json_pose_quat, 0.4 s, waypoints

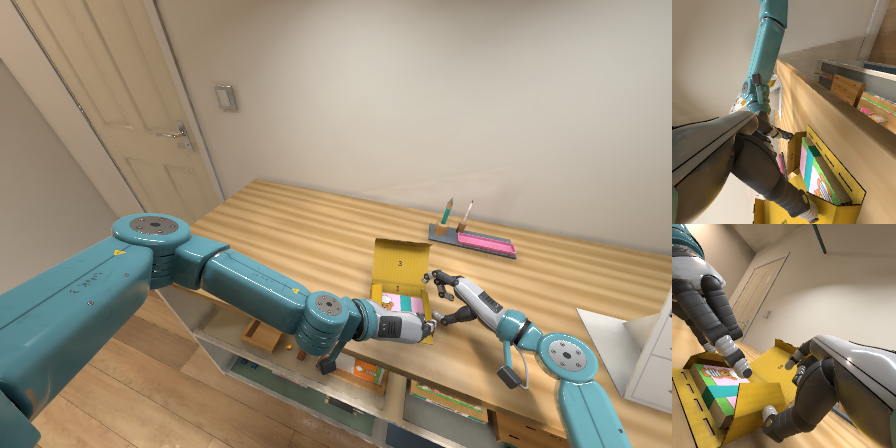R 506 -129 52, 33 65 -69, 63 39 67, 41, tips 15 8 117, 15 85 118, 6 44 74. L 440 -67 57, 71 -21 -68, 14 98 -16, 72, tips 15 12 123, 15 -106 124, 6 -44 75. Base. Head 12 38. Camera 160 18 507, 77 16 -62, 21 -98 0
{"right": {"position": [0.506, -0.129, 0.052], "rotation": [0.014, 0.384, 0.835, 0.394], "gripper": 0.041, "thumb": [0.015, 0.008, 0.117], "index": [0.015, 0.085, 0.118], "middle": [0.006, 0.044, 0.074]}, "left": {"position": [0.440, -0.067, 0.057], "rotation": [0.389, 0.032, 0.915, -0.103], "gripper": 0.072, "thumb": [0.015, 0.012, 0.123], "index": [0.015, -0.106, 0.124], "middle": [0.006, -0.044, 0.075]}, "base": [0.000, 0.000, 0.000], "head": [0.210, 0.664]}

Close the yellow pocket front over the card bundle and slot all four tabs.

{"right": {"position": [0.505, -0.129, 0.052], "rotation": [0.014, 0.384, 0.835, 0.393], "middle": [0.006, 0.043, 0.074]}, "left": {"position": [0.449, -0.069, 0.048], "rotation": [0.423, -0.013, 0.906, 0.006], "thumb": [0.016, 0.012, 0.123], "index": [0.015, -0.105, 0.124], "middle": [0.006, -0.044, 0.074]}, "head": [0.208, 0.665]}
